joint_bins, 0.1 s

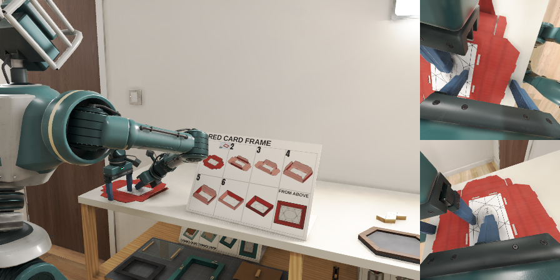R joints 75 27 -105 81 -48 30 -70, 489 27 817, 3 78 -63, 100 -2 1, 0. L joints 81 22 -103 103 -105 75 -7, 400 42 815, 4 0 -100, -100 1 -4, 92. Torso joints 377. Base. Camera -461 -854 1287, 85 48 -21, 50 -87 1

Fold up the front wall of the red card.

128 128 128 128 128 128 128 0 128 128 128 127 128 128 128 213 128 128 128 128
